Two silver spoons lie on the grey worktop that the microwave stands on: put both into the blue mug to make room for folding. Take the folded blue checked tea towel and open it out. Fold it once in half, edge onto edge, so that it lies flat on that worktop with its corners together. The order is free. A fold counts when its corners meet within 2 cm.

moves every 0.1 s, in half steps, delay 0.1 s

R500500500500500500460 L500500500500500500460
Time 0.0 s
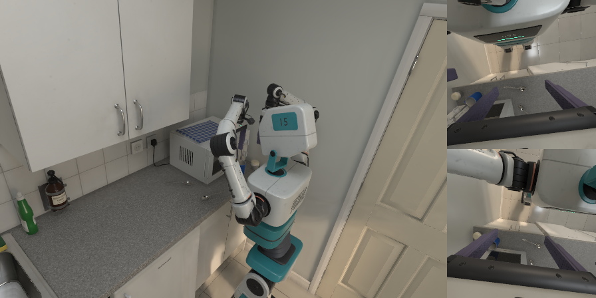C528 R566646567500600500440500420128e627614593 L522654535500600500440500420128e506607465

R492514501497508500460e494506510 L492508504501492498460
R476534503494522500460e481518529 L479522509504480498460
R458558506490536499460e474526541 L466536516507464495500
R444576508486548498460e474528541 L454548521508452494460
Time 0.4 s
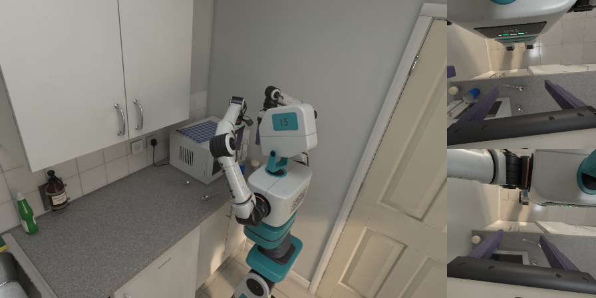C528 R561653568500600496428497430088e623618598 L518659537502600503453503412105e504608463

R438586508484554500460e475534542 L449556523509446492460
R437590507483556501460 L448556524511446493464
R435590508483556501460 L448556524511446493500e465520486
R435588508484558500475 L447556523511444493500e463522487
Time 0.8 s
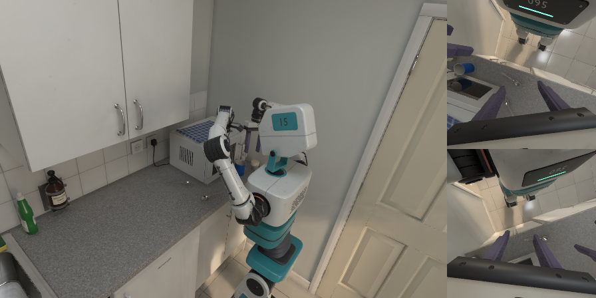C528 R548672569496599484406491466046e618624606 L507671542504599511492512401067e498611460

R433588509484558500500 L444556523511444493500e476514488
R434588510485556503500 L447554523511446493500e475516492
R436588511485556503500 L448554524511446493500e471522494
R433590511485558503500 L445556524511444493500
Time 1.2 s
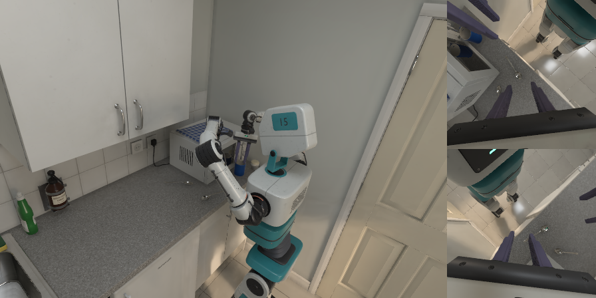C528 R533692571488596476401490510040e613628609 L495683547503598521534518408052e492615458

R430590512485558503500 L444554523511444493500e477518499
R433588511483556501500e462528520 L445554522511446493500e475520502
R434588513484556500500e461534522 L445556522511446493500e481518507
R433588514486558501500e459540520 L444556523510444495500e479520509
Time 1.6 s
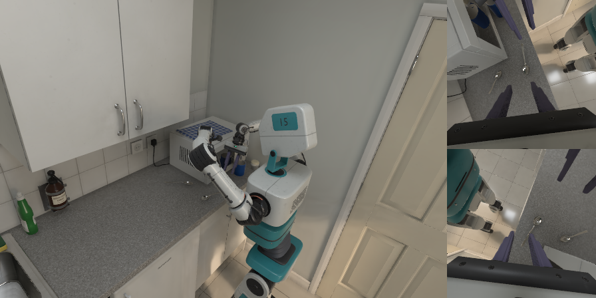C528 R519712573478593472414495551040e605633613 L482696552498596528570522432052e487619459

R442588513487552502500e462546523 L445554524510444495500e473528514
R453588510487544502500e466548521 L446552527511444493500e475528518
R468586507493530502500e470552520 L449548533511444493500e475532523
R481582504 L452546538511444493500e474536531
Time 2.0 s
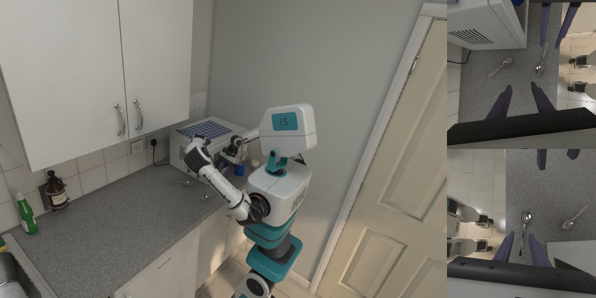C528 R509731575469591473435501576040e596644618 L471707558490594532593521468052e481626464

R490570502500502503500e477538512 L454544542511444493500e485530540
R496556502e488540514 L457542548511446493500e491528548
R499534502e497532510 L462538554512446495500e498528556
R499512502 L464534558512444495500e500532562
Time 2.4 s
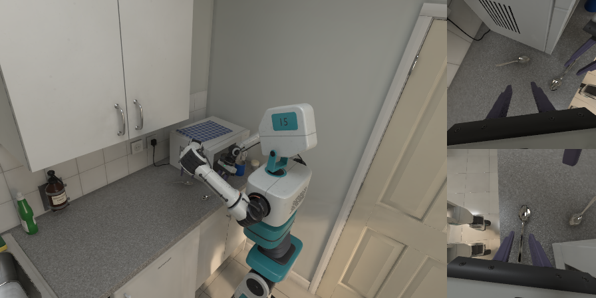C528 R507744575468591473436500577040e593652620 L461717569481592534598516510052e479633474

L465532560511444493500e507532569
L466532563511444493500e515534575
L467532564510444495500e516546577
L467532564510444495500e521554578
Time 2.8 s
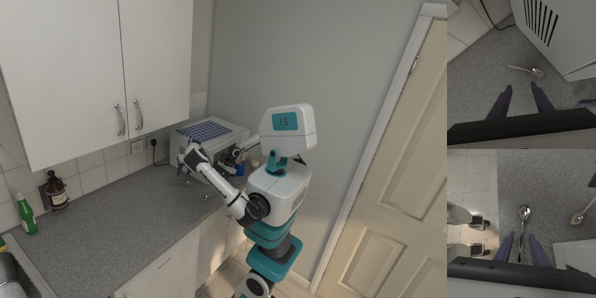C528 R507744576467591473436500577040e593652620 L453724582472591530585509551052e481642490

L470532561511444493500e526556574
L472536555512444495500e527566570
L478546544510456498500e525570560
L483560533506474500500
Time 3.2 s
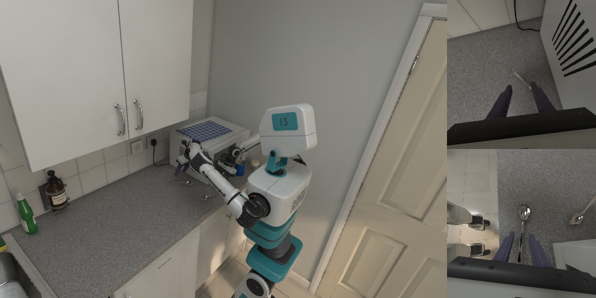C528 R507744576467591473436500577040e593652620 L447733594466591524559501580052e486657506

R500500500 L490558521503488500500
L495550509e501544511
L497532503
L498514499
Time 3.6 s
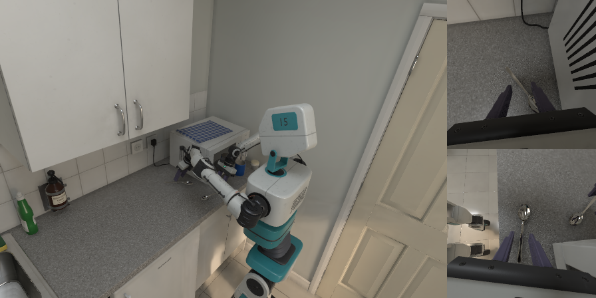C528 R507744576467591473436500577040e593652620 L446744596465591523555500584052e488666510

L500502500
hold
R500500500500500500490
R500504500
R498508499
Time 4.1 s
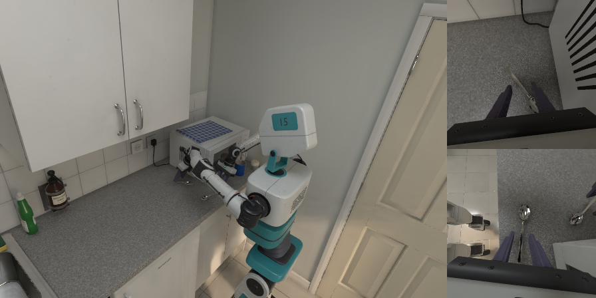C528 R507744576467591473436500577040e593652620 L446744596464591523555500583052e487666510

R497510500500498500500
R497510500
R496510499500498500500
R496512499
